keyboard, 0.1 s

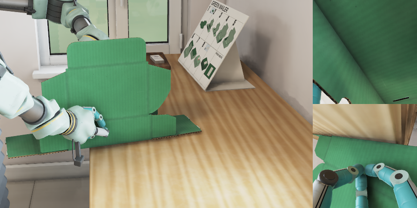R -151 513 1220, 40 44 81, -85 -16 51, 5, tips 0 -10 147, 8 4 146, -11 0 146. L -177 558 1376, -3 100 7, 34 7 -94, 99, tips 0 96 140, 31 -18 150, -35 -20 146. Base. Camera 1355, 0 34 94, 100 0 0

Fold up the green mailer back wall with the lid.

R> w1 z3 middle 3 6 1 L> r1 k1 x1 middle -2 -1 1
